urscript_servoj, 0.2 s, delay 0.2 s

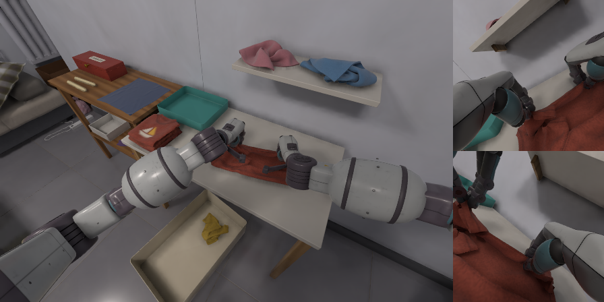R joints 93 43 -97 108 -3 -63 95, 779 -100 775, 42 2 -91, 91 4 42, 0, tips 21 49 154, 30 66 156, 6 62 154. L joints 54 33 -41 114 5 -62 43, 760 86 832, 39 -7 -92, -90 17 -39, 0, tips 16 -53 150, 32 -61 153, 6 -68 156. Torso joints 430. Base. Head 12 48. Camera 216 16 1382, 65 14 -74, 21 -98 0
servoj([1.6151, 0.7535, -1.6947, 1.8898, -0.0450, -1.0996, 1.6574]) # right
rq_move(255) # right
set_thumb([0.021, 0.049, 0.154]) # right
set_index([0.030, 0.066, 0.156]) # right
set_middle([0.006, 0.062, 0.154]) # right
servoj([0.9455, 0.5807, -0.7166, 1.9983, 0.0954, -1.0761, 0.7560]) # left
rq_move(255) # left
set_thumb([0.016, -0.053, 0.150]) # left
set_index([0.032, -0.061, 0.153]) # left
set_middle([0.006, -0.068, 0.156]) # left
set_torso([0.430])
set_base([0.000, 0.000, 0.0000])
set_head([0.2089, 0.8372])

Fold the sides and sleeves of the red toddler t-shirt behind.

servoj([1.6171, 0.7542, -1.6938, 1.8922, -0.0442, -1.1015, 1.6562]) # right
set_thumb([0.026, 0.089, 0.136]) # right
set_index([0.029, 0.038, 0.143]) # right
set_middle([0.006, 0.052, 0.149]) # right
servoj([0.8915, 0.5932, -0.7267, 2.0227, 0.0306, -1.0465, 0.7989]) # left
set_thumb([0.025, -0.080, 0.138]) # left
set_index([0.028, -0.044, 0.145]) # left
set_middle([0.007, -0.053, 0.148]) # left
set_torso([0.429])
set_base([0.000, 0.000, -0.0002])
set_head([0.2091, 0.8384])
